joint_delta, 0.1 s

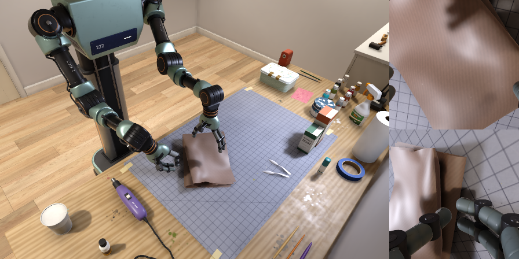R joints 27 -3 75 25 -85 122, 624 -104 95, 27 47 -84, -41 -73 -54, 5, tips 0 -12 146, 12 10 147, -12 11 147. L joints 45 -16 53 -9 -95 19, 638 79 115, 6 -5 -100, -99 -16 -5, 126, tips 0 73 146, 12 -72 146, -12 -72 146. Torso joints 737. Camera 1114 -515 916, -49 52 -70, 70 71 4

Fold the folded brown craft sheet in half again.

R500500500500500500499t500500500i500500500m500500500 L465505562490455564500t500500500i500499501m500501500
